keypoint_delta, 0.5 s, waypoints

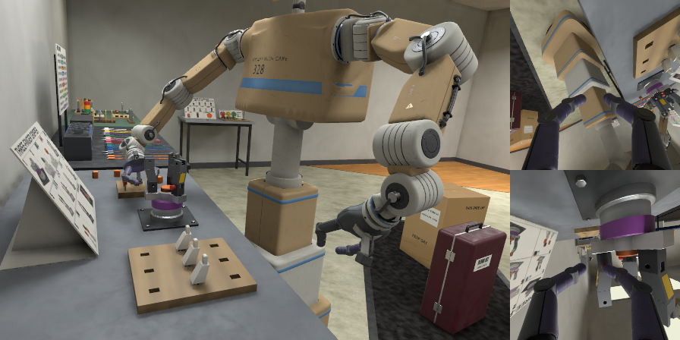R -317 307 997, 45 22 -86, 89 -17 42, 25, tips 0 -21 146, 0 20 146. L 182 305 637, -28 72 64, -94 -34 -3, 26, tips 0 21 146, 0 -21 147. Base. Camera 422, 2 24 97, 100 -8 0

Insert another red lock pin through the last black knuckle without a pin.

R494500513495502497503500501t500500500i500501501 L500501499505501500496497500i500500500 B500500500
